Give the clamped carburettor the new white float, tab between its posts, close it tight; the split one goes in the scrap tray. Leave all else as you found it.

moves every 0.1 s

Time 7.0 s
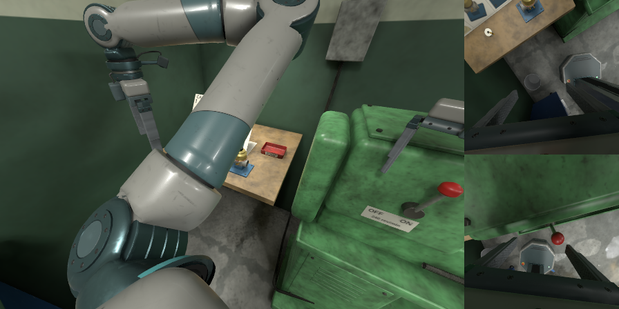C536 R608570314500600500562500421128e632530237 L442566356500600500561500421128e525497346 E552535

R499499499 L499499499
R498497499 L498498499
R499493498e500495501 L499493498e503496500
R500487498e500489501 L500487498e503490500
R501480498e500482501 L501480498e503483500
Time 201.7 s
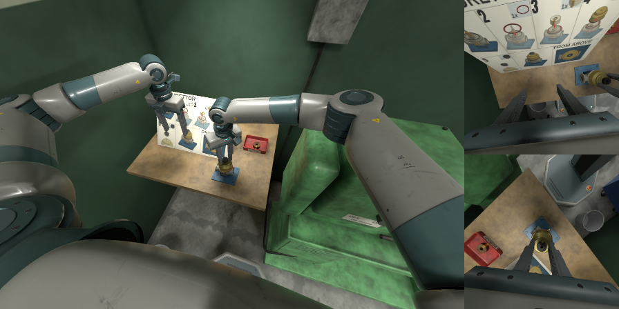C553 R496652357500600500410500456035e570563322 L442631380500600500596500471080e375570329 E518552

R501499499500435500500
R501499499500434500500
R500499499500434500500
R500499499500434500500
R500499498500434500500
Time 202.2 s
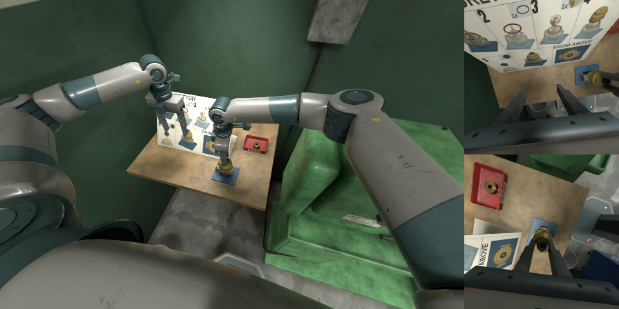C553 R496652357500600500498500400035e570562322 L442631380500600500596500471080e375570329 E518552

R501499498500434500500
R501499498500435500500
R501499499500435500500
R501499499500434500500
R501499499500434500500
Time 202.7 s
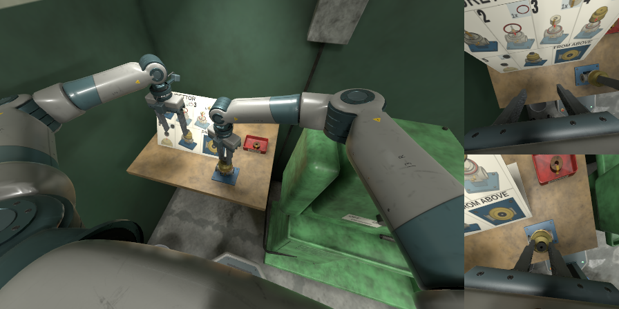C553 R496652357500600500577500436035e571562322 L442631380500600500596500471080e375570329 E518552

R500499498500434499500
R500499498500434499500
R500499498500434500500
R501499499500435500500
R501499499500438500500
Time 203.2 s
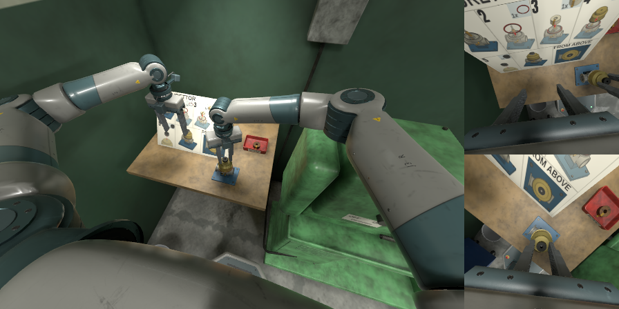C553 R496652357500600500592500539035e571562322 L442631380500600500596500471080e375570329 E518552

R501499499500453500500
R501499499500471500482
hold
R500499498500502500500
R501499499500524500500
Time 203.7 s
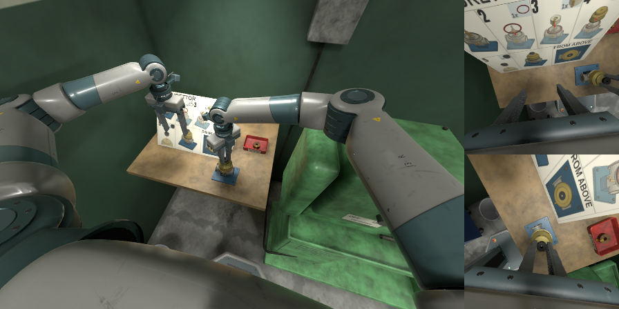C553 R496652357500600500575500567024e571562322 L442631380500600500596500471080e375570329 E518552

R501499499500546500500
R501499499500560500492e495498501
R501499499501565500500
R501498499500566500500
R501498499500567500500
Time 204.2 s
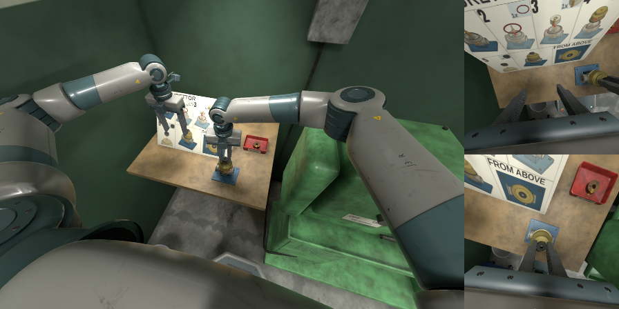C553 R496652357500600500598500481024e570561322 L442631380500600500596500471080e375570329 E518552

R501498499500567500500
R501498499500567500500
R501498499500567500500
R501498499501567500500
R501498499501567500500
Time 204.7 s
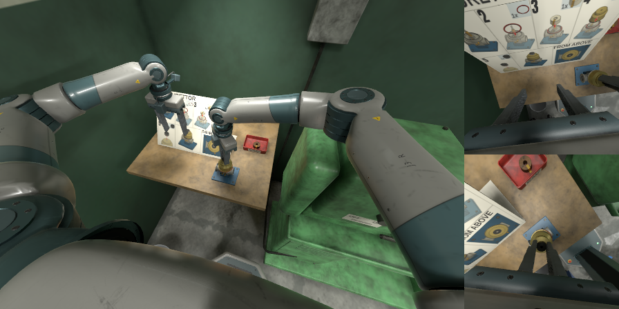C553 R496652357500600500535500406024e570561322 L442631380500600500596500471080e375570329 E518552

R501498499500567500500
R501498499500567500500
R501498499501567500500
R501498499501567500500
R501498499501567500500
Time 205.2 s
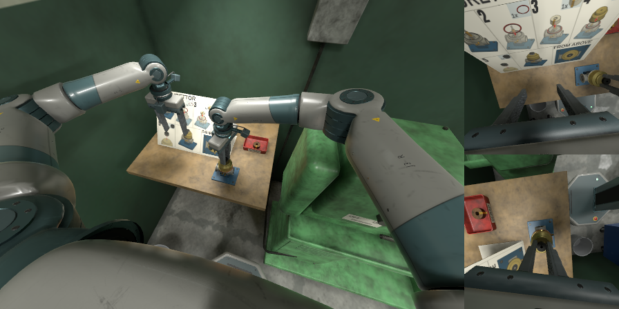C553 R496652357500600500439500421024e570562322 L442631380500600500596500471080e375570329 E518552

R501498499501567500500
R501498499501567500500
R501498499501567500500
R501498499501567500500
R501498499500567500500
